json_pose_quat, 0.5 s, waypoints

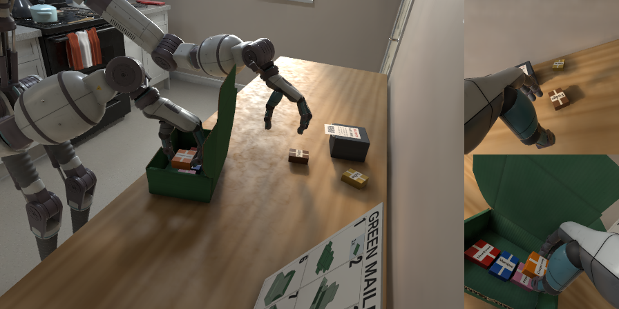R 718 -127 946, 7 1 -100, 97 21 7, 45, tips 21 23 153, 30 89 155, 5 89 154. L 907 209 935, 7 -22 -97, -98 -19 -2, 86, tips 21 -5 153, 30 -111 154, 6 -111 154. Base. Camera 1086 -780 1416, -29 80 -52, 92 38 7
{"right": {"position": [0.718, -0.127, 0.946], "rotation": [0.022, 0.627, 0.779, 0.027], "gripper": 0.045, "thumb": [0.021, 0.023, 0.153], "index": [0.030, 0.089, 0.155], "middle": [0.005, 0.089, 0.154]}, "left": {"position": [0.907, 0.209, 0.935], "rotation": [0.065, 0.764, -0.634, 0.098], "gripper": 0.086, "thumb": [0.021, -0.005, 0.153], "index": [0.030, -0.111, 0.154], "middle": [0.006, -0.111, 0.154]}, "base": [0.000, 0.000, 0.000]}

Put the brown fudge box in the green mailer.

{"right": {"position": [0.718, -0.127, 0.900], "rotation": [0.022, 0.626, 0.779, 0.029], "gripper": 0.030, "thumb": [0.022, 0.039, 0.151], "index": [0.030, 0.079, 0.153], "middle": [0.006, 0.083, 0.153]}, "left": {"position": [0.974, 0.164, 0.903], "rotation": [0.050, 0.765, -0.635, 0.094]}}
